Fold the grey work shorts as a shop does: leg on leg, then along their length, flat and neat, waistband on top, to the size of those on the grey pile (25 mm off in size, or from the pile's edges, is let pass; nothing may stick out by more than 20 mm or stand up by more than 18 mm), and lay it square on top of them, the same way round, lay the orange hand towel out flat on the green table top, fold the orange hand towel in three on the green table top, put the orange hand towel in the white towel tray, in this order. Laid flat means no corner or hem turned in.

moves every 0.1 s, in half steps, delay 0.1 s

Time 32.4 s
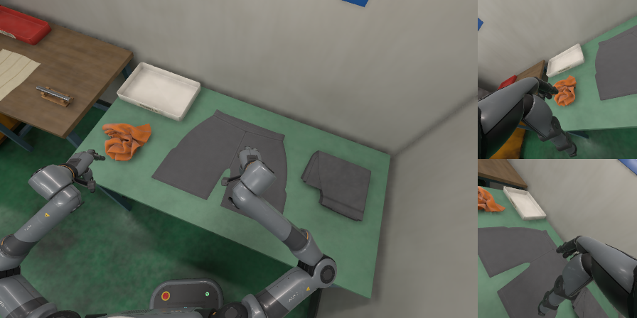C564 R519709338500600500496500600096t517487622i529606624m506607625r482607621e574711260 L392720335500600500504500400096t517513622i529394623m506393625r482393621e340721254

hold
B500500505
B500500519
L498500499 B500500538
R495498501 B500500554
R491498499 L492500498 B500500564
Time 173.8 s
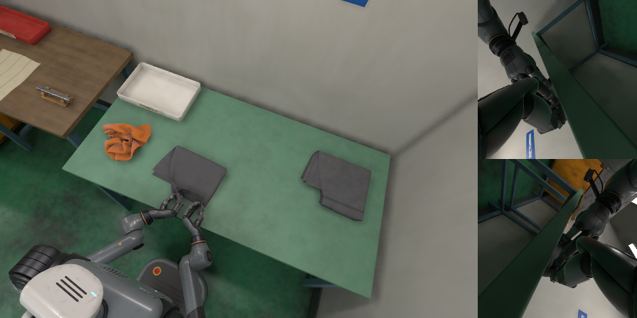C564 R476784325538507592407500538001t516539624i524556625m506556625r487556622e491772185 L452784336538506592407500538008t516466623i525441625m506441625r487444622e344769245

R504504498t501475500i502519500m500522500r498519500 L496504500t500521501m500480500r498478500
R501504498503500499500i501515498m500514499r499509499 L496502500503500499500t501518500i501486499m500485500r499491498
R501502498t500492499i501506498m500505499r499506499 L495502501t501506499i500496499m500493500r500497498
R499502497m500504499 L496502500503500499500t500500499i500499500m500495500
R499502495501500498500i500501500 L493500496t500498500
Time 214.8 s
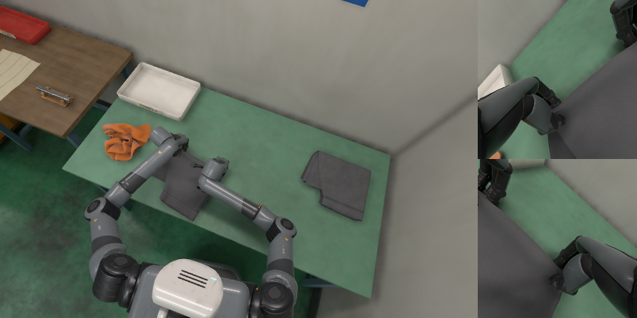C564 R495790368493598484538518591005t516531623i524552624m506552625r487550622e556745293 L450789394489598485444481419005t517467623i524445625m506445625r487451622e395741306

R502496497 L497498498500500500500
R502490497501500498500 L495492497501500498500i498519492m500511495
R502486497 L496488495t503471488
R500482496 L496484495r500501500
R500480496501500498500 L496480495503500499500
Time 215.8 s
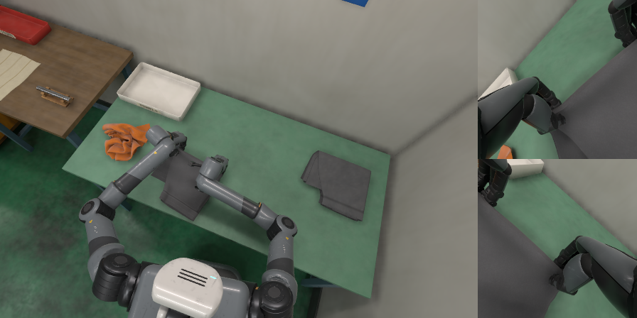C564 R493780366494599486539515591005t516531623i524552624m506552625r487550621e557743294 L449779392491599487443484419003t517466623i524447625m506447625r487451621e390739304

R493460484501500498500 L495462485503500499500
R491458483503500499500 L491458483504500498500
R490456481504500498500 L489456480
R490454478e499486509 L487452479501500498500
R489452475503500499500 L490452478501500498500
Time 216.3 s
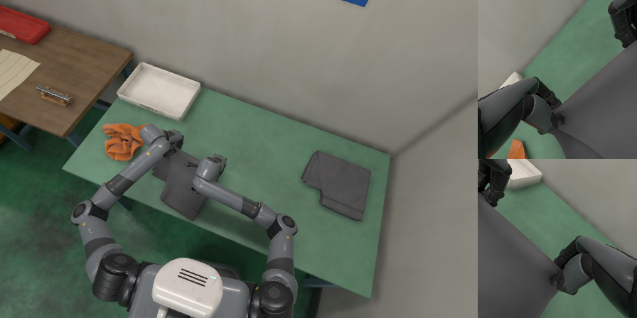C564 R491769362496599489539512591004t516531623i524552624m506552625r487550621e556741295 L447768387493599490443487419003t517466623i524447625m506447625r487451621e385736301

R489450475503500499500 L490450478504500498500
R489448475503500499500 L488448477
R491446476504500498500 L490446478501500498500
R494446478 L492446479501500498500
R495446481502500497500e502468517 L495444481504500498500
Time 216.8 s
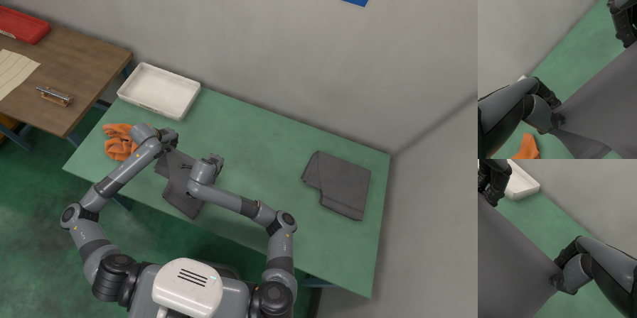C564 R488755356497600492539509592004t516531623i524552624m506552625r487550621e555738298 L444755381495600492443491418003t517466623i524447625m506447625r487451621e380732298

R495446481504500498500e512448523 L494444483504500498500
R495446481e520432525 L496446484
R497448482503500499500e519428523 L496448484501500498500
R497448485e517430519 L497448485504500498500
R497450485503500499500e513436514 L497452485
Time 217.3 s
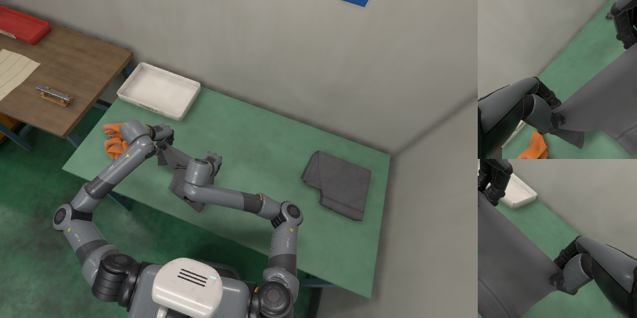C564 R487741351498600495539505592004t516531623i524552624m506552625r487550621e559721303 L443740377497600495443494418003t517466623i524447625m506447625r487451622e377728297

R497454485i499484493e507442511 L496456486501500498500
R496458486501500498500e507444508 L497456489501500498500
R497462489501500498500e506450506 L499460490503502499500
R499464490503500499500t504530488e508454502 L499464490
R499468490m500489495e506458501 L499468490501500498500
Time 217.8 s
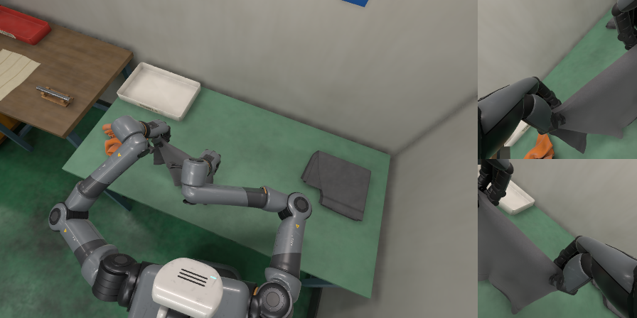C564 R486729348500600498539502592004t516531623i524552624m506552625r487550621e561707305 L442728374498600498442497418003t517466623i524447625m506447625r487451622e376725298

R499470490e504466500 L498470492
R500474493501500498500e502468501 L500474493501500498500
R500476496i499483493e504472500 L500476496
R500480496e505472499 L500480496503500499500
R501480494502500501500e504474498 L500480496
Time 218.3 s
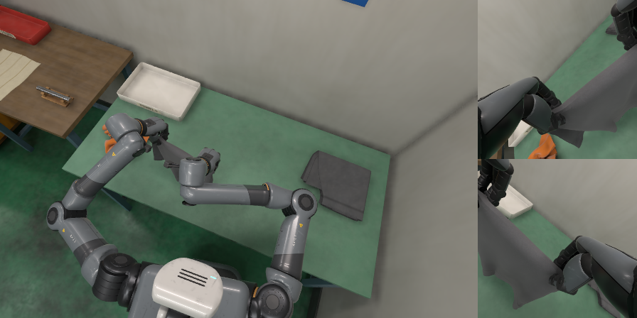C564 R486723346500600499539501592004t516531623i524552625m506552625r487550621e562698305 L442722372499600499443498418003t517466623i524447625m506447625r487451622e376723299

R501482494t504531488e502472497 L501482494
R500484496e502474497 L500484496
R499488497500500500500m500488495
Ri499483492 L498496499
Rm500488494
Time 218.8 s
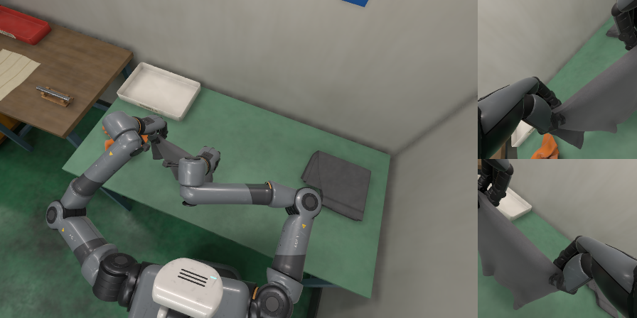C564 R486719345500600499539500592004t516531624i524552625m506552626r487550621e562694305 L442719371499600499443499418003t517466623i524447625m506447625r487451622e376721299

Rt504532487i499482492
hold
hold
Rm500488494
hold
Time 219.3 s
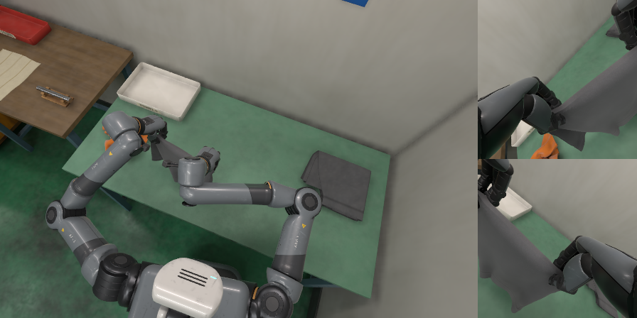C564 R485719345500600499539500592004t516531624i524552625m506551626r487550621e562694305 L442719371499600499443499418003t517466623i524447625m506447625r487451622e376721299

hold
hold
hold
hold
hold
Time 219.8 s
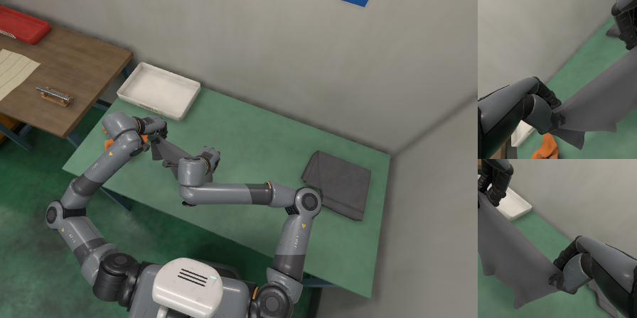C564 R485719345500600499539500592004t516531624i524552625m506551626r487550621e562694305 L442719371499600499443499418003t517466623i524447625m506447625r487451622e376721299

hold
hold
hold
hold
hold
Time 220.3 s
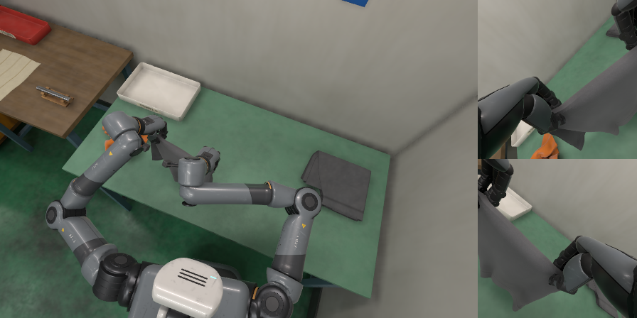C564 R485719345500600499539500592004t516531624i524552625m506551626r487550621e562694305 L442719371499600499443499418003t517466623i524447625m506447625r487451622e376721299

hold
hold
hold
hold
hold
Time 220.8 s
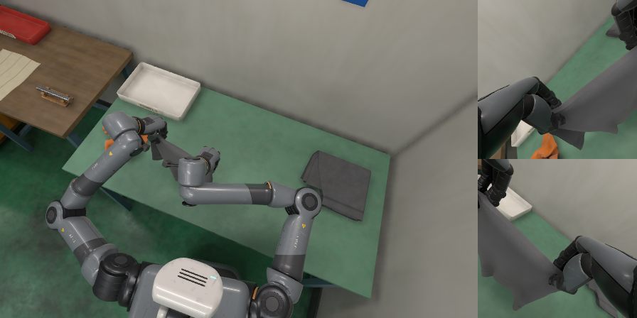C564 R485719345500600499539500592004t516531624i524552625m506551626r487550621e562694305 L442719371499600499443499418003t517466623i524447625m506447625r487451622e376721299

hold
hold
hold
hold
hold
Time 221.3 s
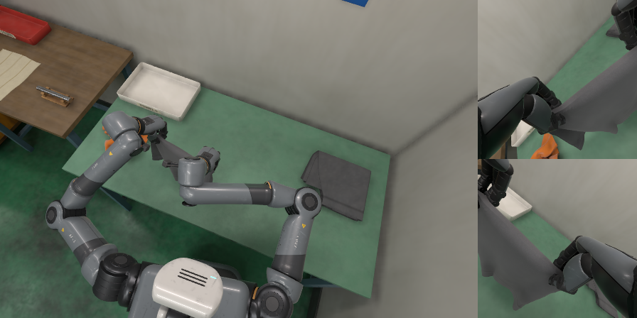C564 R485719345500600499539500592004t516531624i524552625m506551626r487550621e562694305 L442719371499600499443499418003t517466623i524447625m506447625r487451622e376721299

R506498501501498498500e509490496 L505498499501498498500
R511498504e516484493 L510498499
R514498504500496500500e519482490 L513498498500496500500
R516500505e522486490 L515498497500496500500
R516498505502496501500e522488490 L515498497500496500500
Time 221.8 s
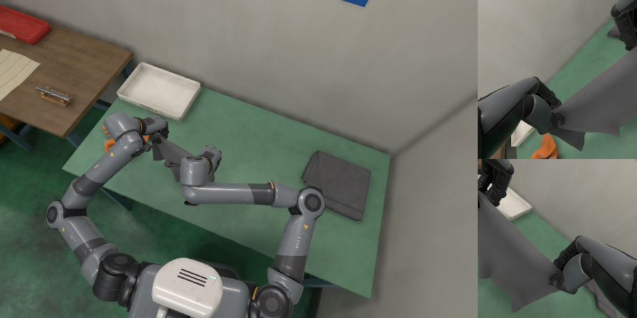C564 R488719346501600500537500593004t516531624i524552625m506551626r487550621e566690303 L444719371500600500445500417003t517466623i524447625m506447625r487451622e376721300

R516496505502496501500e523484488 L514496499503496499500
R518496506500494500500e521482487 L515496497503494499500
R522498506500494500500e525486485 L518498497501494498500
R524498507502494501500e522490485 L520498498500494500500
R524496510503494499500e524496486 L523498497500494500500
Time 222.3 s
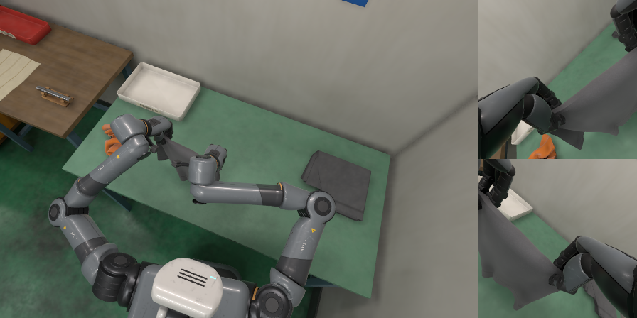C564 R493719348501600501533499594004t516531624i524552625m506551626r487550621e572687299 L448718371501600501449501414003t517466623i524447625m506447625r487451622e378721302

R526496511503494499500e526506487 L525496496503492499500
R529498510500492500500e527508486 L525496496503492499500
R531498511500492500500e529502482 L529496498503492499500
R532496512502492501500e530502480 L532496498501490498500
R537496512502490501500 L534496497501488498500
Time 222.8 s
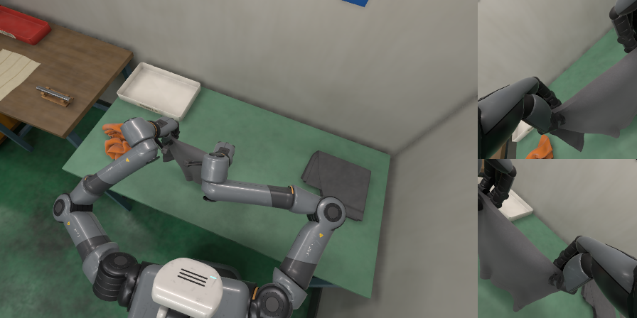C564 R500718351501600502526498596004t517531624i524552625m506551626r487549621e579688295 L455718370501600502455502411003t516466623i524447625m506447625r487451622e381721305

R540496514503490499500 L534496497503488499500
R541496517503490499500 L537498496503488499500
R541496517502488501500 L539498497503488499500
R543496518502488501500e534518474 L540496498503488499500
R545496517503488499500 L542496499503488499500
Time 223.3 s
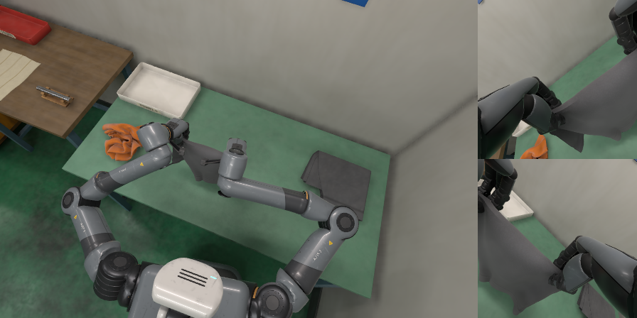C564 R512718356500600504515496599004t517531624i524552625m506551626r487549621e588691288 L466717369501600505467505406003t516466623i524447625m506447625r487451622e388719311

R547496518503488499500 L543496497503486499500
R548496521504486500500 L543496497504486498500
R548498521504486500500 L545496498504486498500
R550496522503486499500 L547496499503486499500
R550496522502488501500 L547496499503488499500
